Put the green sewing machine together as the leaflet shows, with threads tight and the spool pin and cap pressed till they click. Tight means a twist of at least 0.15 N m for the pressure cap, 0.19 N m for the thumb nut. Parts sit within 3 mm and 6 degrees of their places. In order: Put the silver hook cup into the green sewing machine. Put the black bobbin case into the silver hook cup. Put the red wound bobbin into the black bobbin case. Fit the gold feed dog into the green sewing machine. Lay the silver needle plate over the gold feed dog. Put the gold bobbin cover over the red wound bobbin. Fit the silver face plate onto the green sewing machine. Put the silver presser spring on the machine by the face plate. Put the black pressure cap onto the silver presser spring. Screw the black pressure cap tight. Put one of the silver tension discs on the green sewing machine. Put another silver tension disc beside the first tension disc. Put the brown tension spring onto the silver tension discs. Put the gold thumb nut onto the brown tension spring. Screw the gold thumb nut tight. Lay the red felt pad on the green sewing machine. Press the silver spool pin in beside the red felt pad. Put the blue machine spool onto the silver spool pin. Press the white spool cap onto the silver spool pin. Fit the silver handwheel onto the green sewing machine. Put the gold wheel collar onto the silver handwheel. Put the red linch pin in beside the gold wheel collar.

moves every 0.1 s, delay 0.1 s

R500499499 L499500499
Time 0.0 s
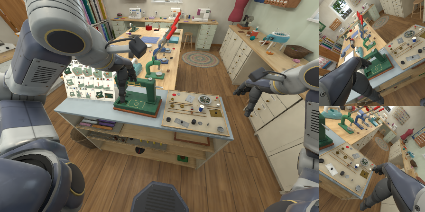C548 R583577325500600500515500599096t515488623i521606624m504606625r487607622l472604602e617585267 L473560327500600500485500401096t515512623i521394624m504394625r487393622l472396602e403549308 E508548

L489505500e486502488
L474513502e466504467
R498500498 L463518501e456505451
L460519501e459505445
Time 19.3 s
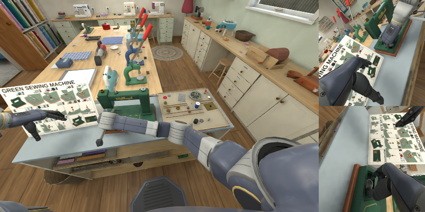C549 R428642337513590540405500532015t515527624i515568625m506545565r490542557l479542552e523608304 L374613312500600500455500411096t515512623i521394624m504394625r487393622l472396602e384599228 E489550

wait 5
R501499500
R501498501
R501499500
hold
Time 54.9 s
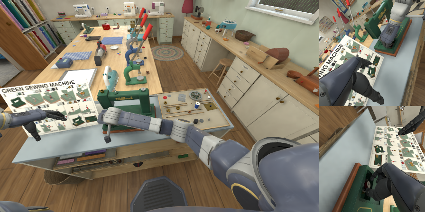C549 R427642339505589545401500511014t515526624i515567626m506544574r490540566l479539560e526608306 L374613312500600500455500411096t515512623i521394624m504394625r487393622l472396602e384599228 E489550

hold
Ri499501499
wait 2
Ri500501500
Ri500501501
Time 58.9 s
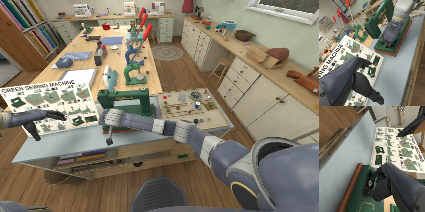C549 R430641337505589545401500511014t515526624i515568626m506544574r490540566l479539560e529609306 L374612312500600500455500411096t515512623i521394624m504394625r487393622l472396602e384599228 E489550

hold
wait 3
R502499500
R503499501
hold
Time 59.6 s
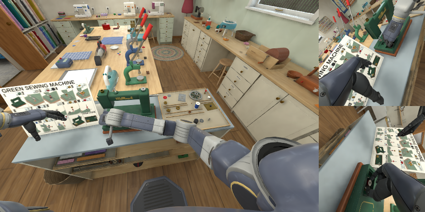C549 R430641337505589545401500511014t515526624i515568626m506544574r490540566l479539560e530609306 L374612312500600500455500411096t515512623i521394624m504394625r487393622l472396602e384599228 E489550

hold
R500498499
R500496498
R500493497
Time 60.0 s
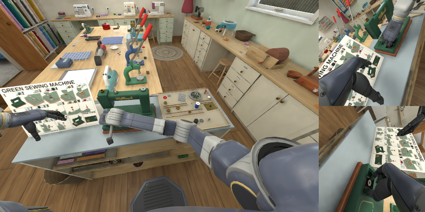C549 R430641337505589545401500511014t515526624i515568626m506544574r490540566l479539560e530609306 L374612312500600500455500411096t515512623i521394624m504394625r487393622l472396602e384599228 E489550

R501489496
R503486493
R503486491
R502491494
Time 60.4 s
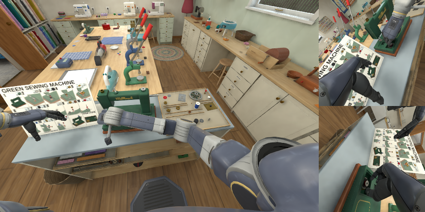C549 R431636334505589545401500511014t515526624i515568626m506544574r490540566l479539560e529608307 L374612312500600500455500411096t515512623i521394624m504394625r487393622l472396602e384599228 E489550

hold
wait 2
R502499499
hold
hold
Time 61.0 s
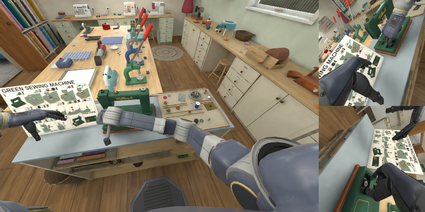C549 R431635334505589545401500511014t515526624i515568626m506544574r490540566l479539560e529608307 L374612312500600500455500411096t515512623i521394624m504394625r487393622l472396602e384599228 E489550

hold
R504498496t500498501i500502500
R508495493
R513492489t500498500i500501500
R518489485
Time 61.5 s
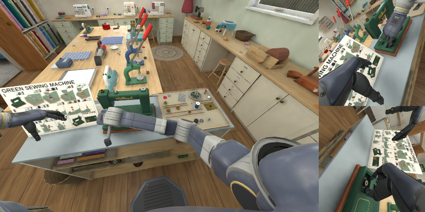C549 R433633332505589545401500511017t515525625i515569626m506544574r490540566l479539560e531609307 L374613312500600500455500411096t515512623i521394624m504394625r487393622l472396602e384599228 E489550

R525487484501501499500
R532487487502502499500e518506499
R539491495505504499500
R544495502507505498500
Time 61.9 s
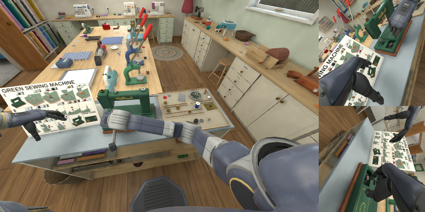C549 R444628327506588548401500513017t515524624i515569626m506544574r490540566l479539560e540613305 L374613312500600500455500411096t515512623i521394624m504394625r487393622l472396602e384599229 E489550

R546498507508506497500
R547498509508506497500
R547498509509506498500e532512483
R548498508509506498500e533512480
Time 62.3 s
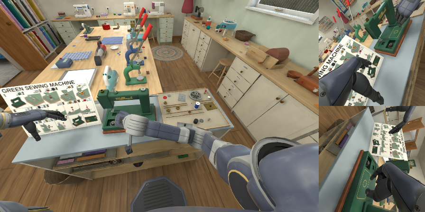C549 R464627330513581557402500521017t515524624i515569626m506544574r490540566l479539560e554620298 L374613312500600500455500411096t515512623i521394624m504394625r487393622l472396602e383599229 E489550

R549498507509506497500
R548499508508506497500
R545502513508506497500
R542506520509505497500e530506470
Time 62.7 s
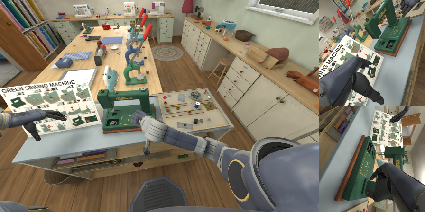C549 R485626334520573565405500530017t515524624i515569626m506544574r490540566l479539560e567626284 L374613312500600500455500411096t515512623i521394624m504394625r487393622l472396602e383599229 E489550

R539510525509504497500e530500476
R536513528509504496500e529496482
R534513530508504496500e527493487
R534511530508503497500
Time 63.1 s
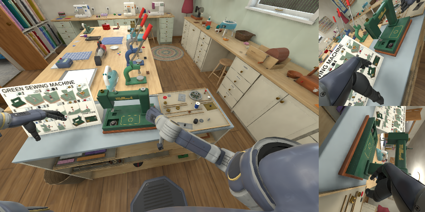C549 R499630344527564572406500535017t515524624i515569626m506544574r490540566l479539560e577625277 L374612313500600500455500411096t515512623i521394624m504394625r487393622l472396602e383599229 E489550

R533512531509503497500
R531514531508503497500
R523518528505502498500
R514521525
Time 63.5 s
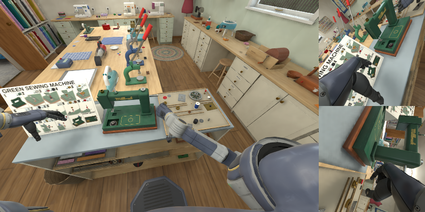C549 R513635358534553578408500540017t515524624i515569626m506544574r490540566l479539560e587622273 L374613313500600500455500411096t515512623i521394624m504394625r487393622l472396602e383599229 E489550

R507520518
R504517510501500500500
R502512504
R501507500
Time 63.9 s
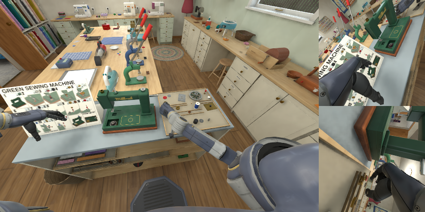C549 R517644367535551579409500540017t515524624i515569626m506544574r490540566l479539560e587622272 L374613312500600500455500411096t515512623i521394624m504394625r487393622l472396602e383599228 E489550

R501503499
R501501499
hold
hold
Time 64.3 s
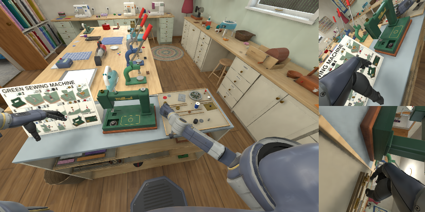C549 R517646367535551579408500540017t515524624i515569626m506544574r490540566l479539560e586623272 L374613312500600500455500411096t515512623i521394624m504394625r487393622l472396602e383599229 E489550

hold
R499503499
R498506499
R499507499
R500506499
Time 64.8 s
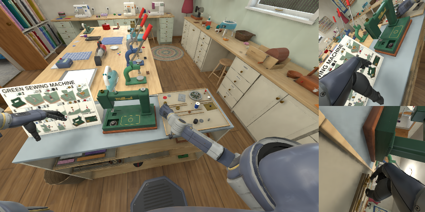C549 R517648367535551579408500540017t515524624i515569626m506544574r490540566l479539560e585624271 L374613312500600500455500411096t515512623i521394624m504394625r487393622l472396602e383599229 E489550

R501505499
R501503500
hold
R501500499
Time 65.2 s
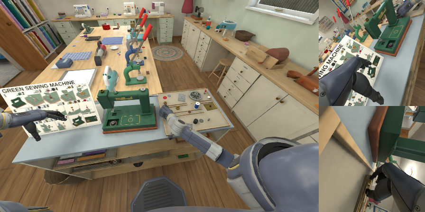C549 R517650367535551579408500540017t515524624i515569626m506544574r490540566l479539560e585624271 L374613312500600500455500411096t515512623i521394624m504394625r487393622l472396602e383599229 E489550

hold
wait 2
R501501499
R500502499
hold
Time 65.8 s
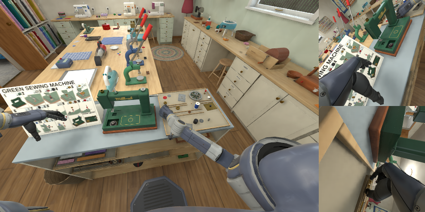C549 R517651367535551579408500540017t515524624i515569626m506544574r490540566l479539560e585624270 L374613312500600500455500411096t515512623i521394624m504394625r487393622l472396602e383599229 E489550

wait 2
Rt500505500i500494500
hold
Ri500494500
Rt500499500i500498499
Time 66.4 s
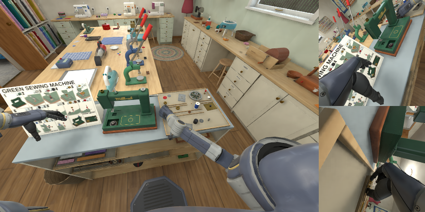C549 R516651367535551579408500540012t515527624i515565626m506544574r490540566l479539560e584624270 L374613312500600500455500411096t515512623i521394624m504394625r487393622l472396602e383599229 E489550

Rt501504499i501494498m500500499l500500499
Rt501505499i501494498m500500497r500500497l500500497
Rt501506499
Rt501506499m500500497
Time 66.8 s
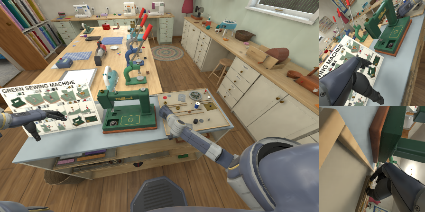C549 R516651367535550579408500540011t515527624i516563625m506544573r490540564l479539558e584624270 L374613312500600500455500411096t515512623i521394624m504394625r487393622l472396602e383599229 E489550

Rm500500497r500500497l501501498
Rt501504499i500496499m500500497l501501498
Rm500500497r500501498
R501499500l500501499
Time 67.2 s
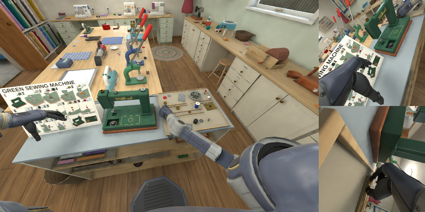C549 R516651367535550579408500540010t514528624i516563625m506544570r490540561l479540556e584624270 L374613313500600500455500411096t515512623i521394624m504394625r487393622l472396602e383599229 E489550

R501495500
R501490499
R500485497i500498500
R500486496
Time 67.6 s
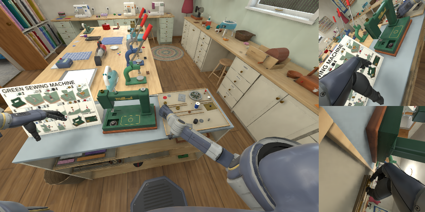C549 R516649367535551579408500540009t515529624i516561625m506544568r490541560l479541555e585624271 L374613312500600500455500411096t515512623i521394624m504394625r487393622l472396602e383599229 E489550

hold
R501498499t500503499i500497499
R501499499
hold
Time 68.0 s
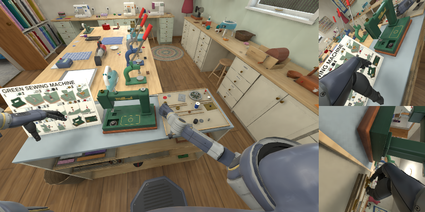C549 R516645367535551579408500540008t515530623i515561625m506544568r490541560l479541555e586623272 L374613312500600500455500411096t515512623i521394624m504394625r487393622l472396602e383599229 E489550

Rt500503500
hold
hold
hold
R500497496
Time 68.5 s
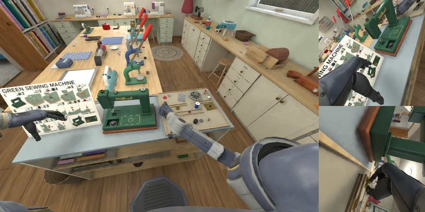C549 R516645366535551579408500540008t515530624i515561625m506544568r490541560l479541555e586623272 L374613312500600500455500411096t515512623i521394624m504394625r487393622l472396602e383599229 E489550

R500493492
R500488487
R499483483
R496480477
